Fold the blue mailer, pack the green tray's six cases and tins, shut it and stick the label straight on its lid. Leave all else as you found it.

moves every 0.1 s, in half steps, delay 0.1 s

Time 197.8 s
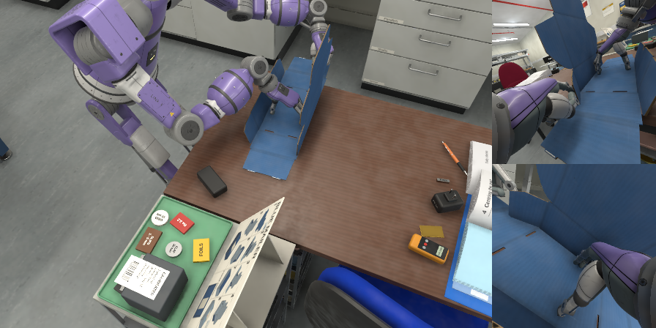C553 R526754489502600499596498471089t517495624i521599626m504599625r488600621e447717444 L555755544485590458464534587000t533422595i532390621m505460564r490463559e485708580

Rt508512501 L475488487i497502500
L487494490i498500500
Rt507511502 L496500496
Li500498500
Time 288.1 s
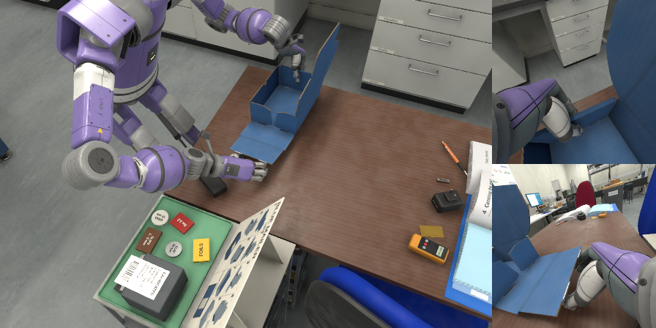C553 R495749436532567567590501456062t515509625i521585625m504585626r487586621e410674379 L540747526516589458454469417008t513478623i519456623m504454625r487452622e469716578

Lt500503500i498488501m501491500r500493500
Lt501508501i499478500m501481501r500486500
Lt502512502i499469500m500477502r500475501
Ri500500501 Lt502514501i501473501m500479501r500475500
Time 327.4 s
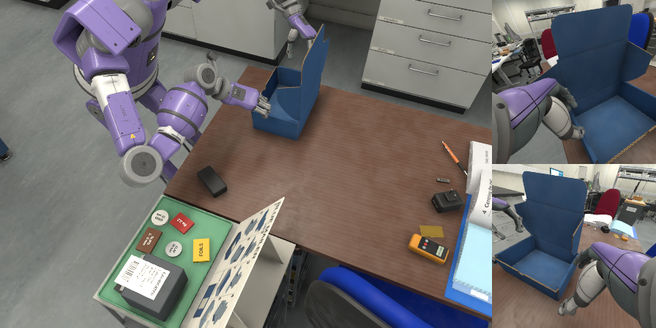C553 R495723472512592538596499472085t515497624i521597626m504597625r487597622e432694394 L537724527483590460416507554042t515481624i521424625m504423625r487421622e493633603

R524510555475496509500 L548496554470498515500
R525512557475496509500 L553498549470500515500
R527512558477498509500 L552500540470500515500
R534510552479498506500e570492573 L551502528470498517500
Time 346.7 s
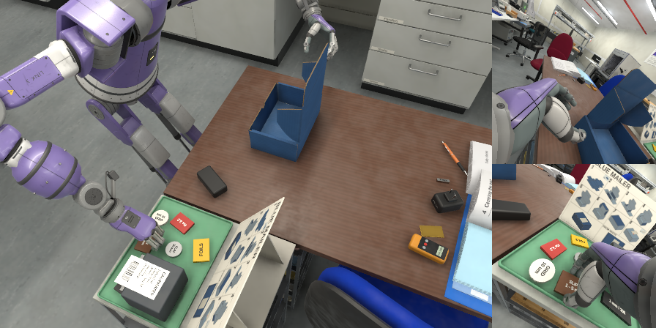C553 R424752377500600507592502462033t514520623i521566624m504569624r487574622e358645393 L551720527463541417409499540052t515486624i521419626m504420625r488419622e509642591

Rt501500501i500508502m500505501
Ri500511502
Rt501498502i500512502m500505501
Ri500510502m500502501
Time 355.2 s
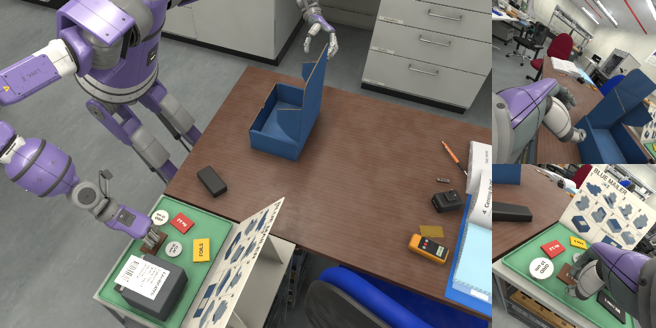C553 R422749376502600505594500465022t515529624i521565625m505567626r487566622e355643396 L551720527463542417409499540052t515486624i521419626m504420625r488419622e509642591

hold
hold
R504500496t500497500i500503500m500503499r500503500
R506500497t500491500i500508500m500508499r500508500
R509500495t500486500i500513500m500514500r500511500
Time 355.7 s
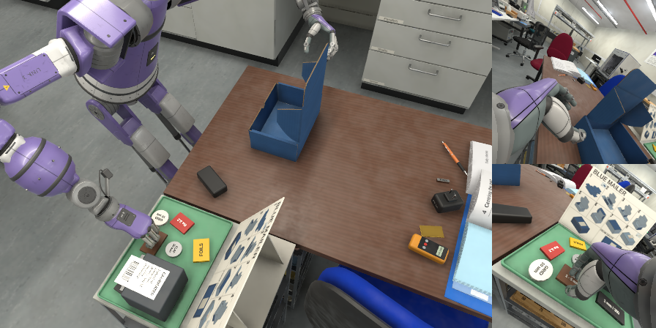C553 R423749376502600506593500464024t515528624i521566625m504566625r487567622e356642395 L551720527463542417409499540052t515486624i521419626m504420625r488419622e509642591

R509500495t500485500i500514500m500515500r500512500
R509502495r500510500
R509502495
hold
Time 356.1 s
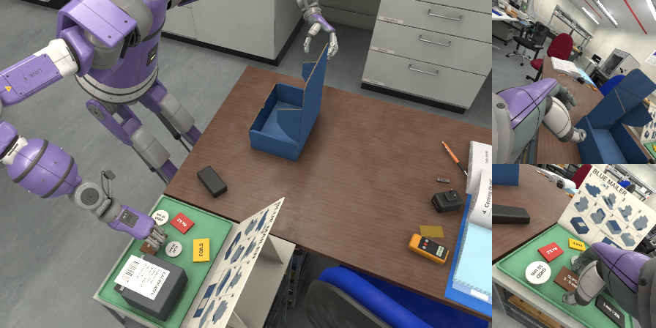C553 R425749375502600506594500465055t515512625i521581625m504582625r487581622e358643393 L551720527463542417409499540052t515486624i521419626m504420625r488419622e509642591

hold
Rr500501500
hold
R502500498500496500500t500499500i500502500m500501500r500502500
R507498495500484500500r500501500
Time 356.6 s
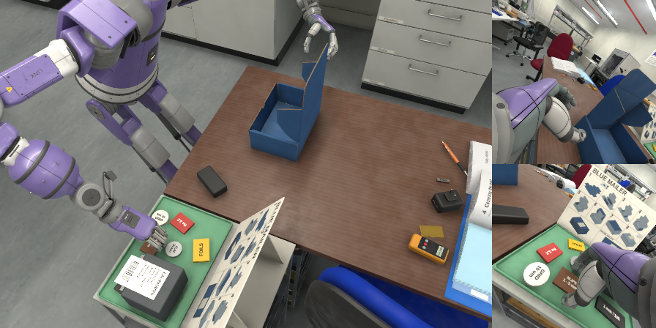C553 R425749375502600506594500465056t515511624i521582625m504583625r487583622e358643393 L551720527463542417409499540052t515486624i521419626m504420625r488419622e509642591

R515496494500472500500
R521496494500466500500
R523498495500464500500
R521498492500464500500
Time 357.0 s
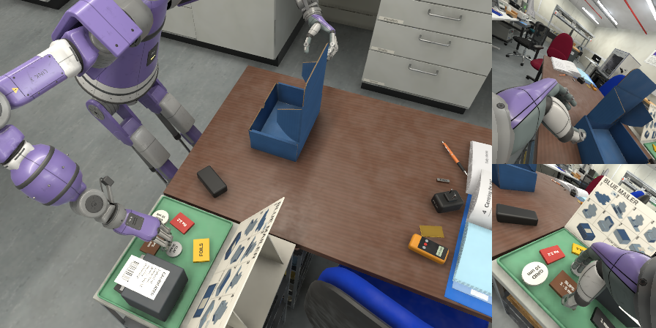C553 R429748373501600506599500487058t515510625i521584625m504583625r487584622e365640388 L551720527463542417409499540052t515486624i521419626m504420625r488419622e509642591

R521498492500464500500
R521498492500464500500
R521498492500464500500
R521500492500464500500
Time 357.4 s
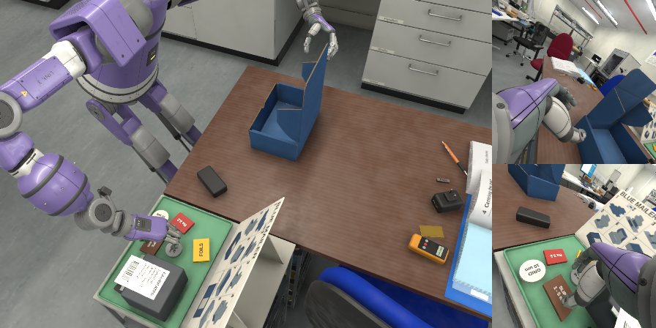C553 R433748372500600506599500510058t515510625i521584625m504583625r487584622e370641385 L551720527463542417409499540052t515486624i521419626m504420625r488419622e509642591

R523500491500464500500
R525500489500464500500
R525500489500464500500
R519502492500464502500
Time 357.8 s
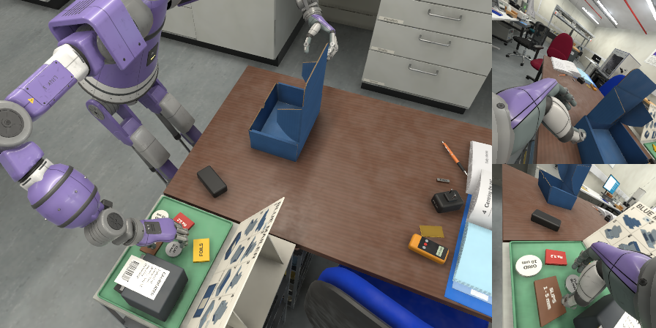C553 R438748370498600506592500539058t515510625i521584625m504583625r487584622e375648383 L551720527463542417409499540052t515486624i521419626m504420625r488419622e509642591

R513508495500468502500
R506522497500480500500
R502532500
R500526500500498500500
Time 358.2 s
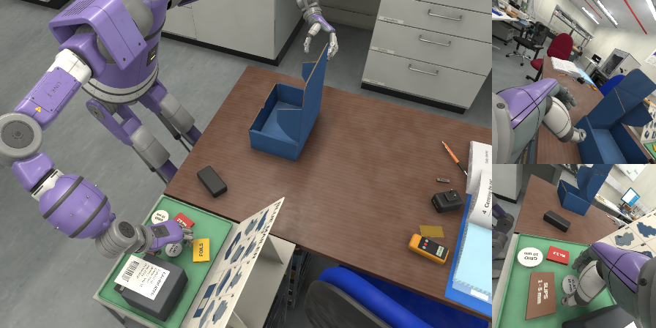C553 R440752369497600505585500553058t515510625i521584625m504583625r487584622e377655381 L551720527463542417409499540052t515486624i521419626m504420625r488419622e509642591

hold
hold
hold
Rt500506500i500494500m500495500r500494500
Rt500510500i500489500m500490500r500490500
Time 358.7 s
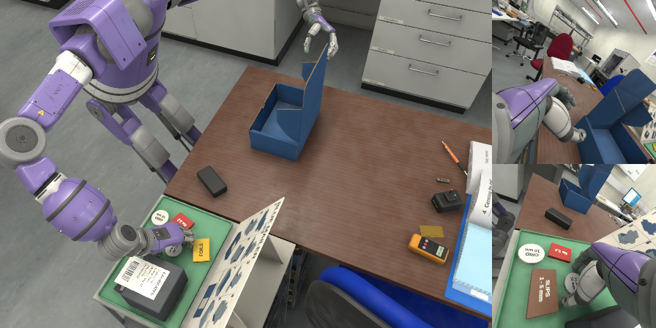C553 R440753369497600505585500553058t515511625i521584625m504583625r487584622e378656381 L551720527463542417409499540052t515486624i521419626m504420625r488419622e509642591

Rt500508499i500496500m500498500r500495500
Rt500500499i500499500m500499500
Rt500503500i500497500m500496500r500497500
Rt500508499i500494499m500496499
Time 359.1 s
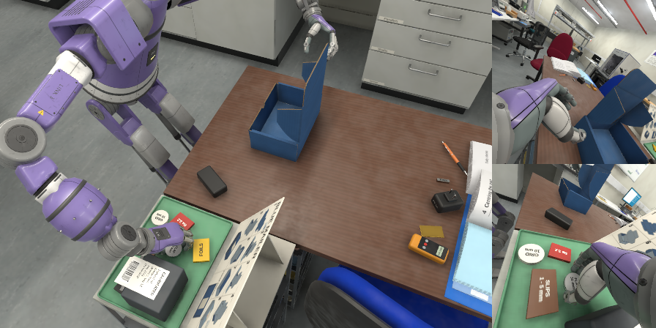C553 R440753369497600505585500553046t515517624i521577625m504579625r487577622e378656381 L551720527463542417409499540052t515486624i521419626m504420625r488419622e509642591

Rt501520496i500488498m500493498r500497500
Rt502527493i500486497m500492498r500497500
Rt502521495i500489498
Rt501514497m500491498r500496500
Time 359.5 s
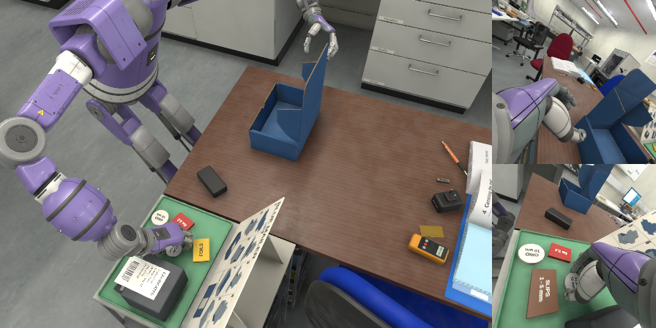C553 R440752369497600505585500553029t516528623i521568624m504575625r487573622e378656381 L551720527463542417409499540052t515486624i521419626m504420625r488419622e509642591

Rt500509498i499495499m500494499r500496500
Rt500504499i499498500m500496500
Rt500501500i500500501m500498501
R498504500t499498501i500502501m500499501
R500498502t499497501i500503501
R500496502t499496500i500504500
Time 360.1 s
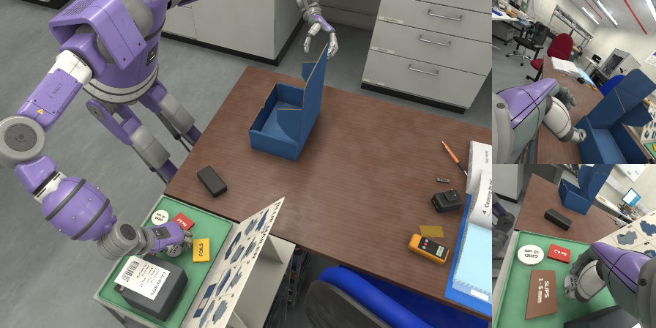C553 R440752369497600505585500553029t516527623i521568625m504573625r487568622e378655381 L551720527463542417409499540052t515486624i521419626m504420625r488419622e509642591

Rt500497500r500505500
hold
Rt500497501i500502501
Rr500502500
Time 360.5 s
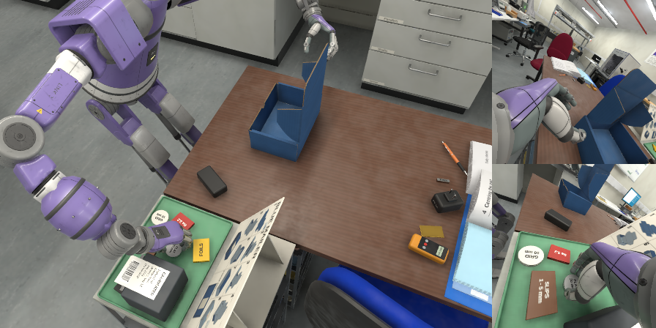C553 R440751369497600505585500553034t515523624i521571625m504573625r487572622e377655381 L551720527463542417409499540052t515486624i521419626m504420625r488419622e509642591

Rt500493500i500506500m500506500r500506500
Rt500489500i500511500m500511500r500511500
hold
Rt500493500
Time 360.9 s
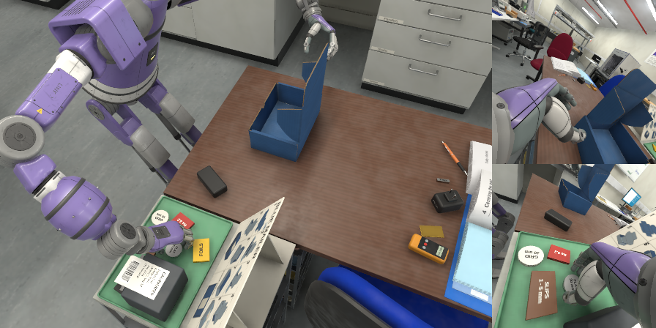C553 R440751369497600505585500553051t515514624i521580626m504580625r487581622e377655381 L551720527463542417409499540052t515486624i521419626m504420625r488419622e509642591

hold
hold
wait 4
R500506500
R498510500
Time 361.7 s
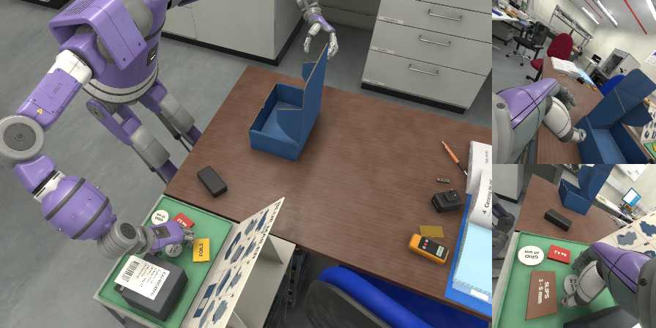C553 R440751369497600505585500553059t515510624i521584626m504583625r487584622e377655381 L551720527463542417409499540052t515486624i521419626m504420625r488419622e509642591

R498514500
R500512498
hold
Rm500501501
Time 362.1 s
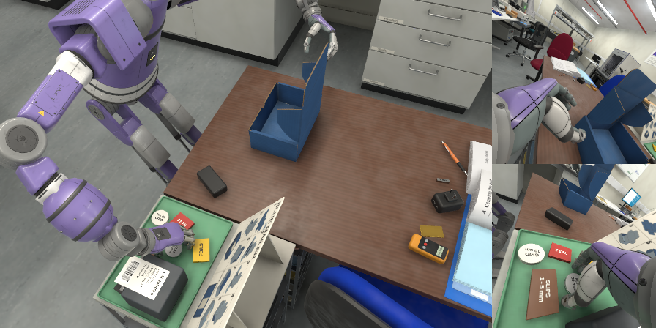C553 R440753369497600505585500553059t515510624i521584626m504583624r487584622e378657381 L551720527463542417409499540052t515486624i521419626m504420625r488419622e509642591

Rm500502501
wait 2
Rt500506500i500495500m500495501r500494500
Rt500512500i500490500m500489501r500489500
Ri500488500r500489500
Rt500503500i500499500m500498500r500496500
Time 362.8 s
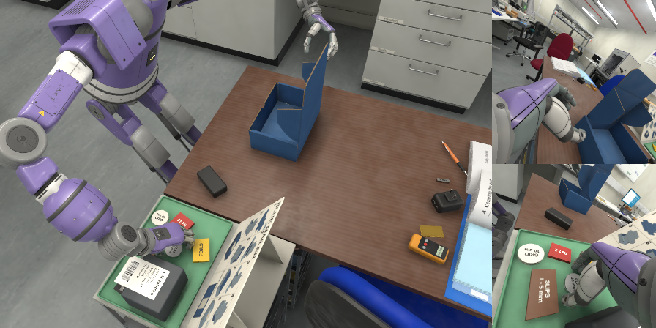C553 R440753369497600505585499553046t515517624i521577626m504578625r487577622e378657381 L551720527463542417408499540052t515486624i521419626m504420625r488419622e509642591

Rt500506499i500498499m500499500r500497500
hold
Rt500507499i500497499m500497500r500497500
Ri500498500
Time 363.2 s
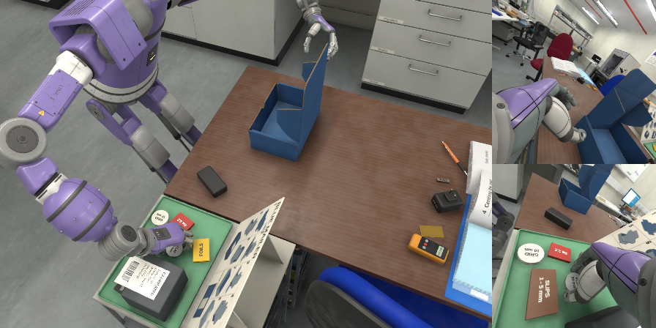C553 R440753369497600505585499553040t515521624i521574625m504577625r487572622e378657381 L551720527463542417409499540052t515486624i521419626m504420625r488419622e509642591

Ri500498500
Rm500496500r500499500
Ri500498500
R498502500
R498498500
R498492500
R498484500t500506499m500495499r500499500
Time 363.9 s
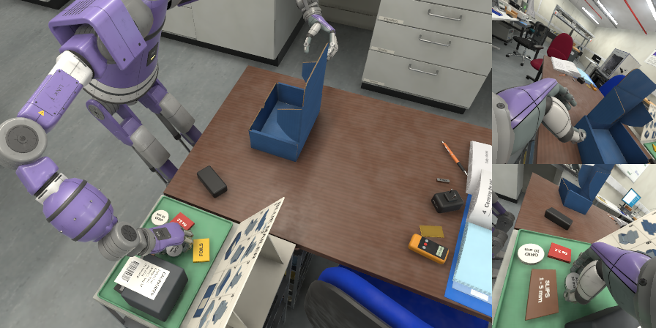C553 R440753369497600505585500553040t515521624i521573625m504577625r487570622e378657381 L551720527463542417409499540052t515486624i521419626m504420625r488419622e509642591

R498478500
R500476498
R502482498
hold
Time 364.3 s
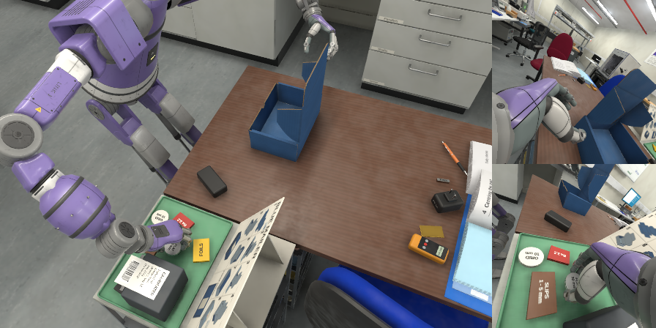C553 R440750369497600505585500553039t515521624i521573625m504576625r487570622e377654382 L551720527463542417409499540052t515486624i521419626m504420625r488419622e509642591

hold
hold
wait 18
Re502494500
hold
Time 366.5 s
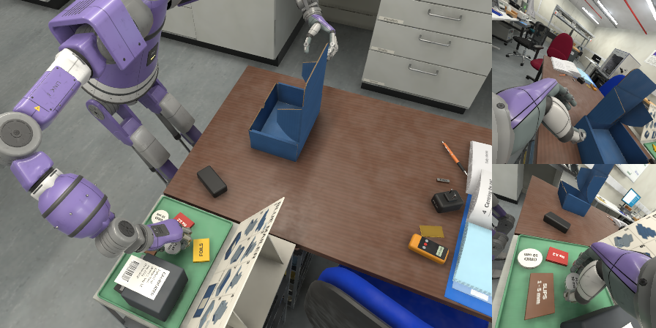C553 R440748369497600505585500553039t515521624i521573625m504576625r487570622e377653382 L551720527463542417409499540052t515486624i521419626m504420625r488419622e509642591

Re506490497 Le502500500
hold
hold
hold
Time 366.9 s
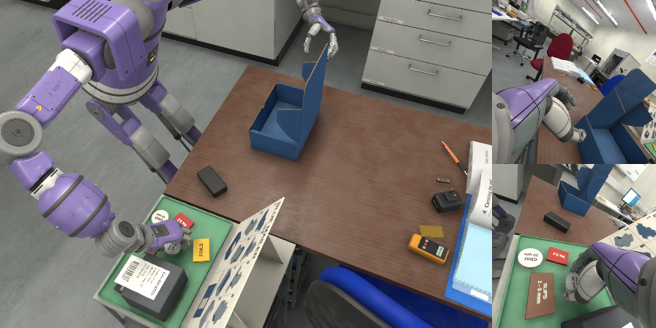C553 R440749369496600505585500553039t515521624i521573625m504576625r487570622e378652381 L551721527463542417409499540052t515486624i521419626m504420625r488419622e509642590

R498500500t499506499i499497499m500495499
hold
hold
hold
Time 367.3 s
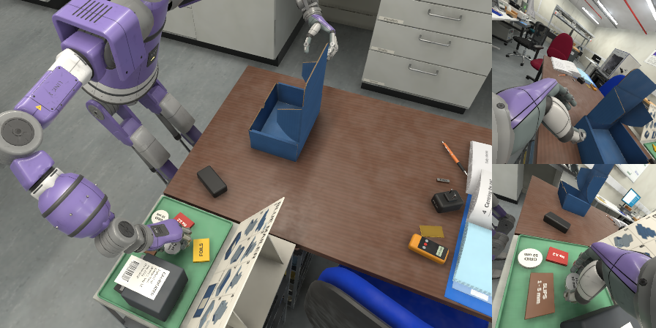C553 R440748369497600505585500553039t515521624i521572625m504576625r487570622e378651381 L551720527463542417409499540052t515486624i521419626m504420625r488419622e509642591

hold
Re573434478 Le502500500
Re587424476
Re598434475
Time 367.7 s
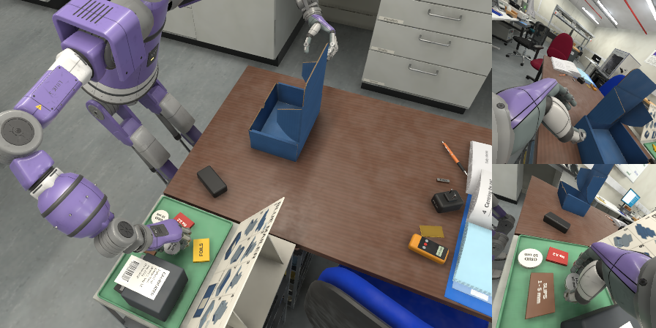C553 R439748368497600505585500553039t515521624i520572625m504576625r487570622e379649381 L551720527463542417409499540052t515486624i521419626m504420625r488419622e509642590

Re591456481
R514512514e570474488
R521492525500506500500
R536474538500514500500
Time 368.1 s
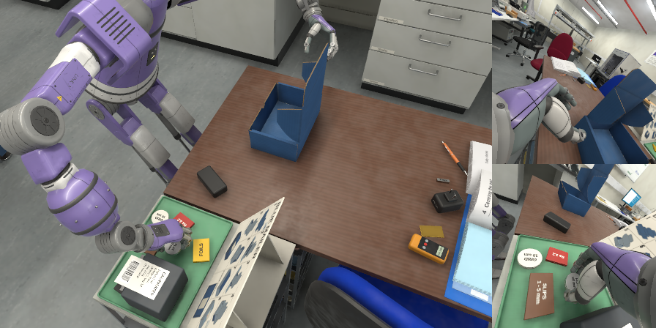C553 R441748369497600505585500553039t515521624i520572625m504576625r487570622e395638378 L552720527463542417409499540052t515486624i521419626m504420625r488419622e509642590

R544470552500516500500
R544474556500516500500
R546478558500516502500
R546480556500514502500
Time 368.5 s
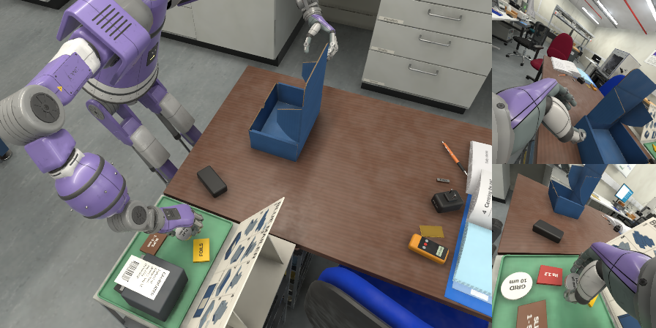C553 R449743379497600505590501544039t515521624i520572625m504576625r487570622e396632379 L551720527463542417409499540052t515486624i521419626m504420625r488419622e509642590

R546480558500514502500t499506499i500499500
R546480558500514502500
R545482560500514502500
R545484562500514504500
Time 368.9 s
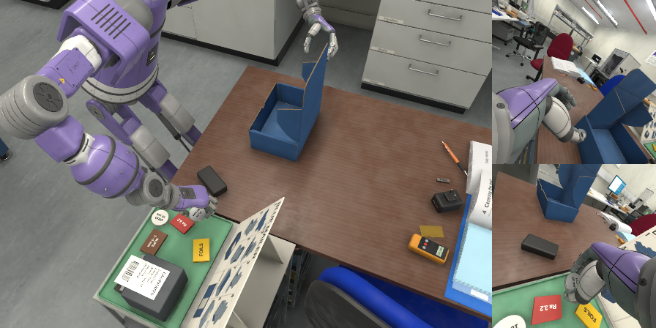C553 R458739390495600505594503535039t515521624i520573625m504576625r487570622e400628379 L551720527463542417409499540052t515486624i521419626m504420625r488419622e509642590

R545486562500514504500
R547486562500514502500
R547486562500514502500
R543486559500514502500
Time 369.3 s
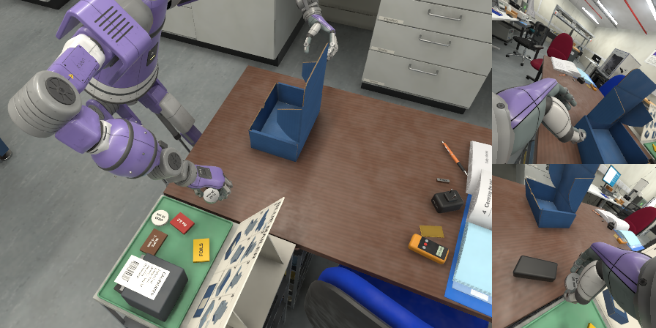C553 R468736403493600505597506525039t515521624i520573625m504576625r487570622e406627379 L551720527463542417409499540052t515486624i521419626m504420625r488419622e509642590

R541488561500514502500
R541490563500514500500
R539492563500512500500
R538492567500512498500
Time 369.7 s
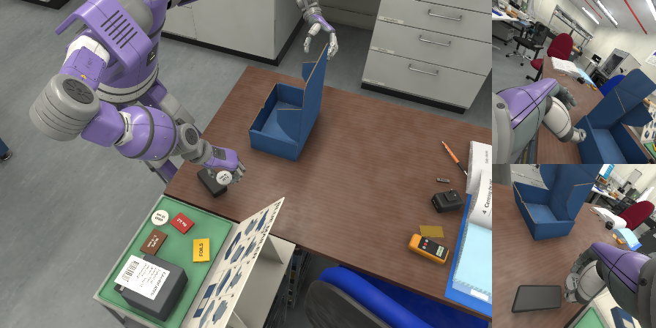C553 R478733418492600505599507514039t515521624i520573625m504576625r487570622e418631379 L551720527463542417409499540052t515486624i521419626m504420625r488419622e509642590

R538490567500512498500
R541488565500512498500
R541490565500512500500
R541492565500514500500
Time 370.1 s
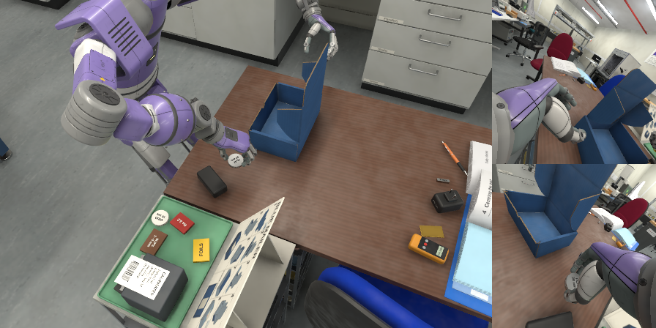C553 R485732430493600505600507506039t515521624i520573625m504576625r487570622e427634380 L551720527463542417409499540052t515486624i521419626m504420625r488419622e509642590

R539494565500512498500e572526525
R537496565500512498500e562538523
R536498567500512498500
R536500569500512498500e566540534
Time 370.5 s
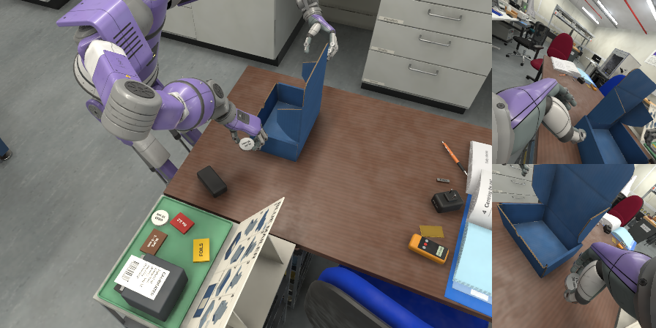C553 R493730443493600506600507497039t514521624i520573625m504576625r487570622e442639385 L551720527463542417408499540052t515486624i521419626m504420625r488419622e509642590

R534498568500512498500e546578523
R529496560500512498500e519616510
R514496532e502586504
hold
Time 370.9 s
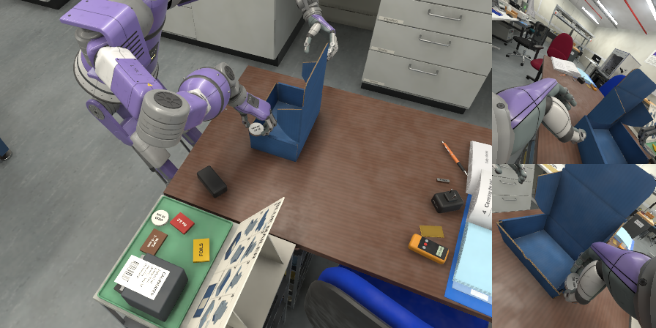C553 R500730457495600506599506488039t514521624i520573625m504576625r487570622e453654390 L551720527463542417409499540052t515486624i521419626m504420625r488419622e509642590

hold
hold
hold
R498500496
R488500478500494500500e482476486
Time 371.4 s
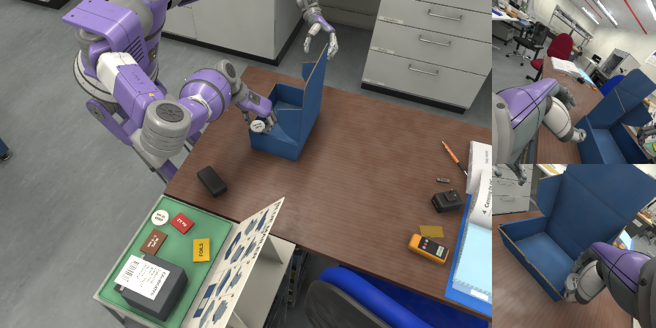C553 R501730458495600507599506487039t514521624i520573625m504576625r487570622e452658390 L551720527463542417409499540052t515486624i521419626m504420625r488419622e509642590

R477500457500488500500e461460471
R472500444498486500500e450452466
R469502442498488500500
R470500444500490500500
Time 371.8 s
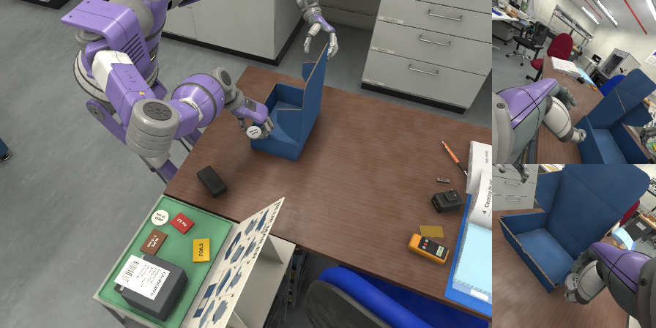C553 R497730451495600506600506493039t514521624i520573625m504576625r487570622e445652386 L551720527463542417409499540052t515486624i521419626m504420625r488419622e509642590

R470502444500492502500e439470475
R469502442500494502500e442462479
R467504438500494500500t501506500
R465510439500494500500
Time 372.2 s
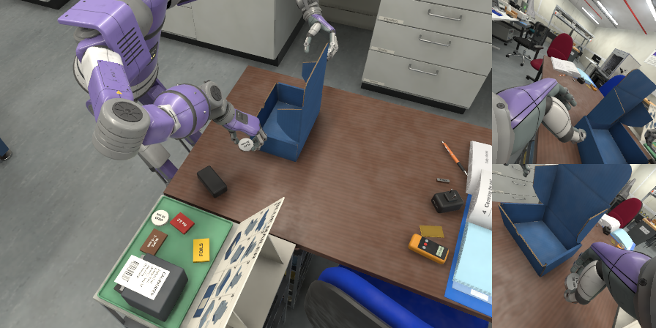C553 R491730439494600505600506500039t514521624i520573625m504576625r487570622e432645380 L552720527463542417409500540052t515486624i521419626m504420625r488419622e509642590

R467506442500494500500
R468510444500494502500
R472508450500494502500
R482504468
